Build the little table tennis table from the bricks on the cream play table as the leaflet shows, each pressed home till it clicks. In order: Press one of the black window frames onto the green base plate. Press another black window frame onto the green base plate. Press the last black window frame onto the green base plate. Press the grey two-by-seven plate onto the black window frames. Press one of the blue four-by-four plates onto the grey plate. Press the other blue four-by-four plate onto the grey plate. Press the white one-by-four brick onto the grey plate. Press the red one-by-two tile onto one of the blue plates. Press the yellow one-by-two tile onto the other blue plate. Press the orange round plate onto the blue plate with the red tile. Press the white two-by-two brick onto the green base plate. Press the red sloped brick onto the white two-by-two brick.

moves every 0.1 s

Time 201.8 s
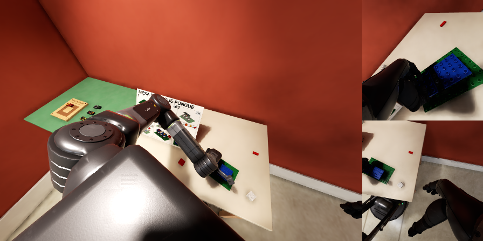C552 R618604242442578476548557567096t515488623i521606624m504606625r487607622l472604602e619556161 L543666304501600499438500421004t518467606i518439606m506457574r490460566l479461560e474593339 E540552

L498509500
L498509500
L498509500t500501502i499499502
L498510500500500501500t500499501i499500501r500500499
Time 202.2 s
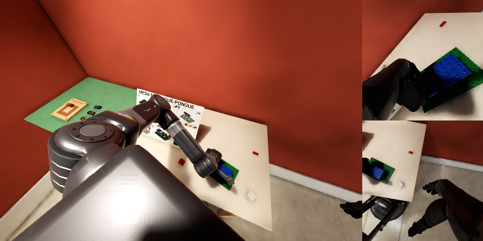C552 R618604242442578476548557567096t515488623i521606624m504606625r487607622l472604602e619556161 L543667304501600499438500421004t517467605i518439606m506457574r490460566l479461560e474594339 E540552

Lt500497500i500502500m500500497r500500498l500500498
L498509500t501495499i501504500r500500497
L498510500m500500497r500500497l501500497
L497510499m500500497r500500497
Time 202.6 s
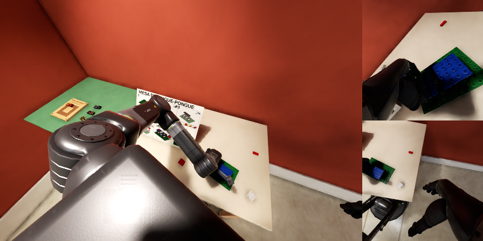C552 R618604242442578476548557567096t515488623i521606624m504606625r487607622l472604602e619556161 L543668305501600500438501421000t518462603i519442604m506457571r490460563l479461557e474594339 E540552

L496510498m500500497r500500497l501499497
L496510498t500501502i499500502m500500497r500500497
Lt500503503i499499503m500500497r500500497l500500498
Lm500500497r500499498l500499498
L496510498t500504503i499498503m500499499l500499499
